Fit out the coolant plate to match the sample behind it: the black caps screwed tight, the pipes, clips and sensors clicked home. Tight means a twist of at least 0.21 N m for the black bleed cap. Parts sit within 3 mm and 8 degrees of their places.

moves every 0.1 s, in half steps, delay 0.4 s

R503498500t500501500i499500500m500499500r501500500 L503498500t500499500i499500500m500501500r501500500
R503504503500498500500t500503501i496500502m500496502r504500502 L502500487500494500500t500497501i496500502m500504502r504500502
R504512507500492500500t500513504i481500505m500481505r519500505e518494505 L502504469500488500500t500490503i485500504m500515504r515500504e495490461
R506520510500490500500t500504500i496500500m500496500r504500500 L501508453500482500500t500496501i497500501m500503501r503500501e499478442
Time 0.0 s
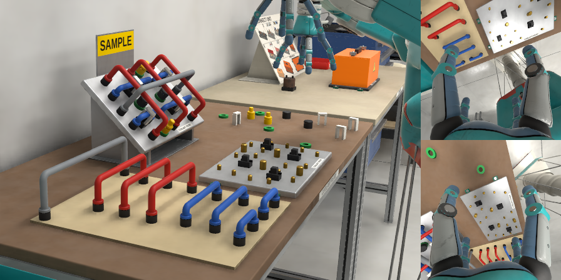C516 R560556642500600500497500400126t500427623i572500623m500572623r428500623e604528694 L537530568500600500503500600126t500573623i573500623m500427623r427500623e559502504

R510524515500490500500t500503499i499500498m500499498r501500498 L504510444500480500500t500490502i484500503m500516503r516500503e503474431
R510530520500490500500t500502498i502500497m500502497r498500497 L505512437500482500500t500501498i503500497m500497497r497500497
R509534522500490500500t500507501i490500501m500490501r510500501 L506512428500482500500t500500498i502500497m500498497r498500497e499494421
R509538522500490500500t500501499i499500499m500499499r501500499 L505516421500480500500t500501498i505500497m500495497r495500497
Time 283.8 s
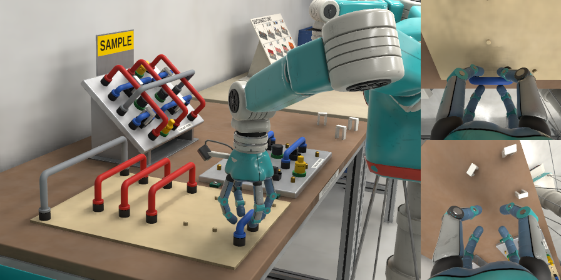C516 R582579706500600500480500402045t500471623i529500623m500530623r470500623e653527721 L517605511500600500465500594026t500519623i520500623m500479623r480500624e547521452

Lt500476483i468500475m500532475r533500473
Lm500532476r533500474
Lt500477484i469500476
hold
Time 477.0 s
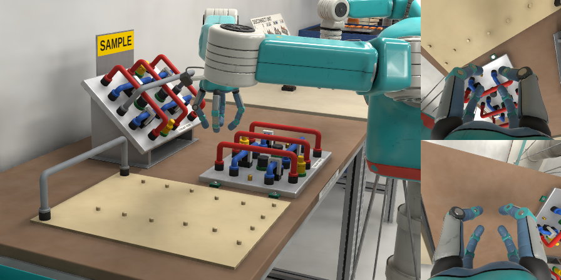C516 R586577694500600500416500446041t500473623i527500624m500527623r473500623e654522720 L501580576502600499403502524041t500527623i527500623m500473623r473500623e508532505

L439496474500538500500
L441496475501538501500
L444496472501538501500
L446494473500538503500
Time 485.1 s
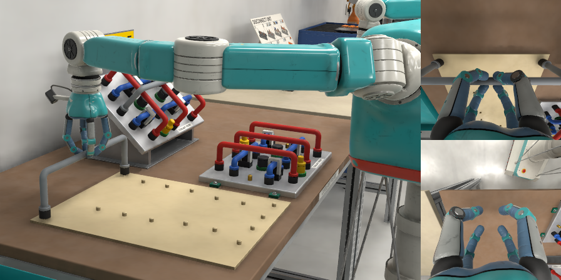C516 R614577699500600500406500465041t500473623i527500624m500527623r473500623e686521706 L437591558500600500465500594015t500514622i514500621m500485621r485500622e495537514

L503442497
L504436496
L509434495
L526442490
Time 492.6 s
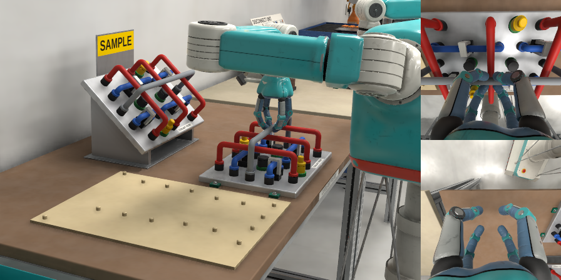C516 R614577699500600500406500465041t500473623i527500624m500527623r473500623e686521706 L539590613498600500465499594015t500514621i514500621m500486621r486500622e499534553

Li469503476m498531476r533502474
Li469503476m498531476r533502474
Li469503476m498531476r533502474
L501504499i469503476m498531476r533503474
L501502499i469503476m498531476r533503474
L501498499i469503476m498531476r533503474
L501496499i469503476m498531476r533503474
L501496499i469503476m498531476r533503474
L501494499i469503476m498531476r533503474
Li469503476m498531476r533503474
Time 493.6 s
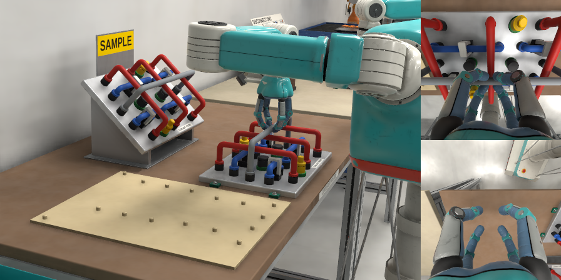C516 R614577699500600500406500465041t500473623i527500624m500527623r473500623e686521706 L539589613498600500465500594015t500514621i514500621m500486621r486500622e499534553

L501492499i469503476m498531476r533503473
Li469503476m498531476r533503474
Li469503476m498531476r534503473
Li469503476m498531476r534503473
Li469503476m498531476r534503473
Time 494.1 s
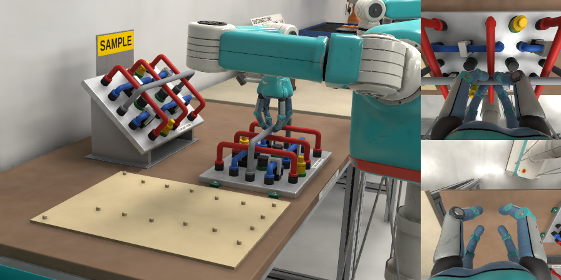C516 R614577699500600500406500465041t500473623i527500624m500527623r473500623e686521706 L539589613499600500465500594015t500514621i514500621m500486621r486500622e499534553

Li469503476m498531476r534503473
Li469503476m498531476r534503473
Li469503476m498531476r534503473
Li470503476m498531476r534503473
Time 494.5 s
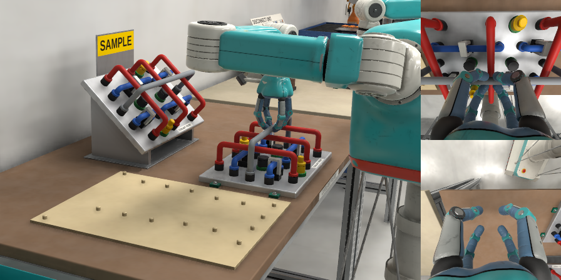C516 R614577699500600500406500465041t500473623i527500624m500527623r473500623e686521706 L539589613499600500465500594015t500514621i514500621m500486621r486500622e499534553

L501494499i470503476m498531476r534503473
L501496499i470503476m498531476r534503473
L501498499t500482488i476502483m498525483r527502481
Lt500494497i491501496m499509496r510501495
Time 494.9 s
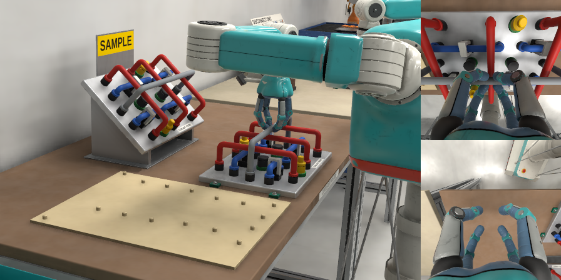C516 R614577699500600500406500465041t500473623i527500624m500527623r473500623e686521706 L539589613499600500465500594015t500514621i514500621m500486621r486500622e499534553

Lt500501500i501500500m500499500r499500500
Lt500502500i502500500m500498500r498500500
Lt500503500i502500500m500497500r497500500
Lt500503500i503500500m500497500r497500500
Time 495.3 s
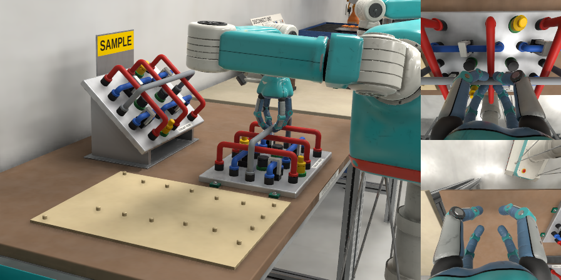C516 R614577699500600500406500465041t500473623i527500624m500527623r473500623e686521706 L539589613498600500465499594015t500514621i514500621m500485621r486500622e499534553

Lt500509501i509500501m500491501r491500501
Lt500511501i511500501m500490501r489500501
Lt500508501i510500501r492500501
Lt500503501i504500501m500496501r497500501
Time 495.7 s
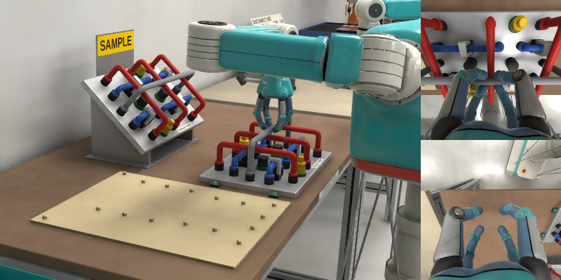C516 R614577699500600500406500465041t500473623i527500624m500527623r473500623e686521706 L539589613498600500465499594022t500518622i517500622m500482622r482500622e499534553

hold
Lt500499500
Lm500501500
hold
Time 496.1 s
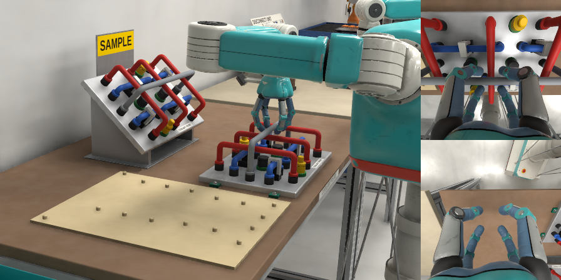C516 R614577699500600500406500465041t500473623i527500624m500527623r473500623e686521706 L539590613498600500465500594041t500528623i527500623m500473623r473500623e499534553

Lr500500499
L501492499
L501476499
L501456499
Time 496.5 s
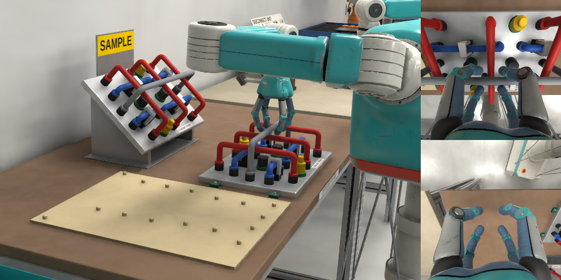C516 R614577699500600500406500465041t500473623i527500624m500527623r473500623e686521706 L539590613498600500465500594040t500527623i527500623m500473623r473500624e499534553

L501438499
L500430494
L492432475
L477442453500498500500t500502500i502500500m500498500r498500500
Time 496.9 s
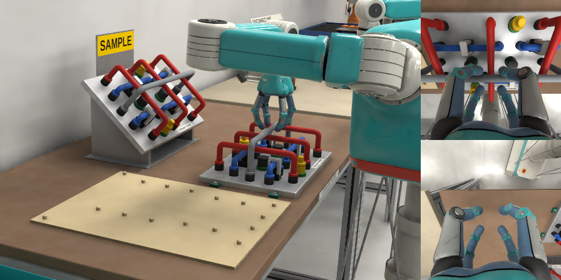C516 R614577699500600500406500465041t500473623i527500624m500527623r473500623e686521706 L539585613498600500465499594040t500527623i527500623m500473623r474500623e499532553

L466460431500494500500
L461474417500492500500t500504500i504500500m500496500r495500500
L460482410499488499500
L456484408499486499500t500504500i504500500m500496500r496500500
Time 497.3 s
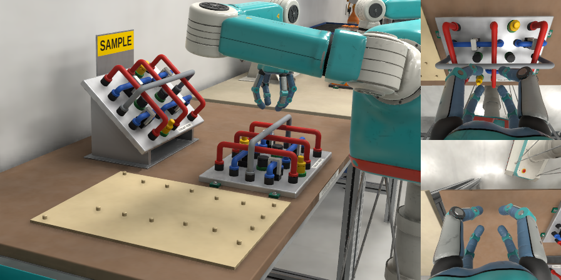C516 R614577699500600500406500465041t500473623i527500624m500527623r473500623e686521706 L536572609498600500465499594040t500527623i527500623m500473623r473500623e498524548

L453484408500484500500t500504500i504500500m500496500r496500500
L455484409500484500500t500504500i504500500m500496500r496500500
L459484411499484499500t500504500i505500500m500495500r495500500
L461484414499486499500t500504500m500496500
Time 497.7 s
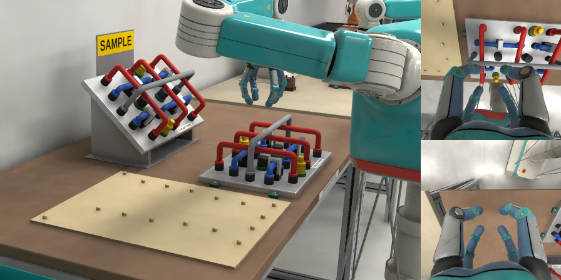C516 R614577699500600500406500465041t500473623i527500624m500527623r473500623e686521706 L527568590499600500457499590048t500531623i531500623m500469623r469500623e495522526

L463484418500486500500t500505500i505500500m500495500r495500500
L465484421500484500500m500496500
L468486427499484499500t500504500i505500500m500495500r495500500
L471488437499486499500t500503500
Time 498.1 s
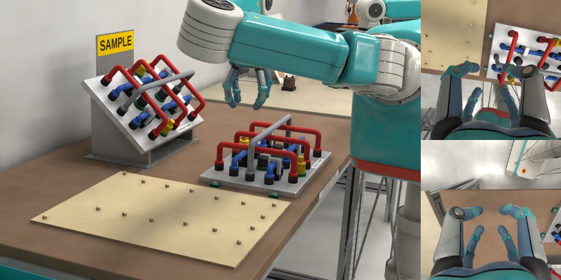C516 R614577699500600500406500465041t500473623i527500624m500527623r473500623e686521706 L518566574500600500448500585057t500535623i535500623m500465623r465500623e498521507

L475488447500486500500
L480490456499484501500
L486492469499484501500
L493494483500486500500
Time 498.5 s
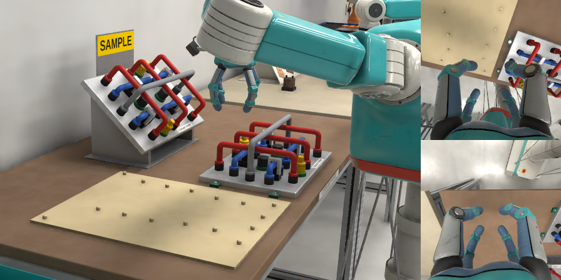C516 R614577699500600500406500465041t500473623i527500624m500527623r473500623e686521706 L510563556500600500438500578067t500541623i540500623m500460623r459500623e509517484

L495496491500490500500
hold
hold
hold
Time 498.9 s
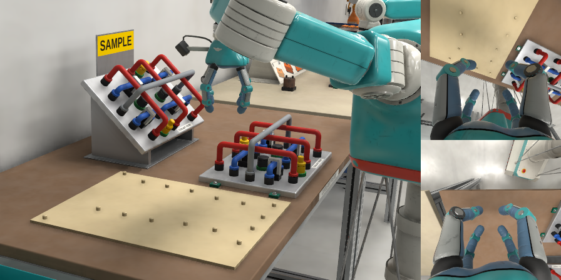C516 R614577699500600500406500465041t500473623i527500624m500527623r473500623e686521706 L507562549500600500429500571069t500541623i541500623m500459623r458500623e514515477

hold
L501496499
hold
hold
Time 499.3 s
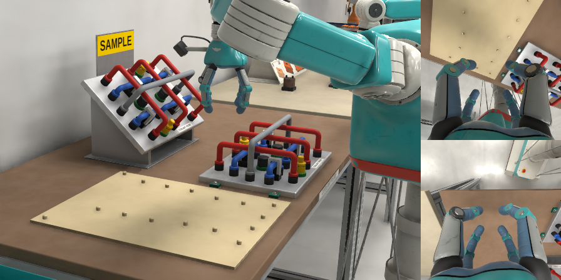C516 R614577699500600500406500465041t500473623i527500624m500527623r473500623e686521706 L506562549500600500428500569069t500541623i541500623m500459623r458500623e514515477

hold
hold
hold
hold
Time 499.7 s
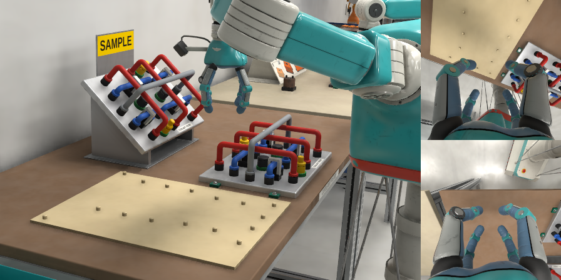C516 R614577699500600500406500465041t500473623i527500624m500527623r473500623e686521706 L506562549500600500428500569069t500541623i541500623m500459623r458500623e515515477

hold
hold
hold
hold
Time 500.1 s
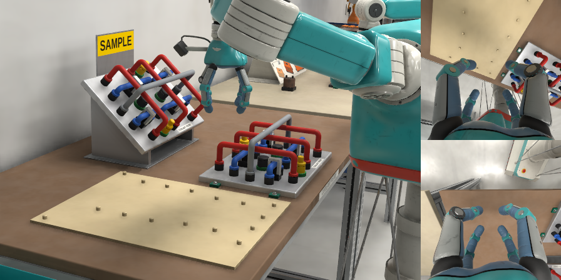C516 R614577699500600500406500465041t500473623i527500624m500527623r473500623e686521706 L506562549500600500428500569069t500541623i541500623m500459623r458500623e515515477

hold
hold
hold
hold
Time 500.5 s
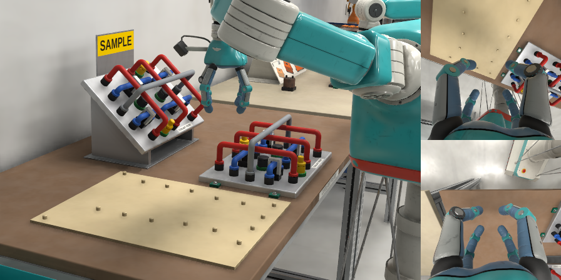C516 R614577699500600500406500465041t500473623i527500624m500527623r473500623e686521706 L506562549500600500428500569069t500541623i541500623m500459623r458500623e515515477

done
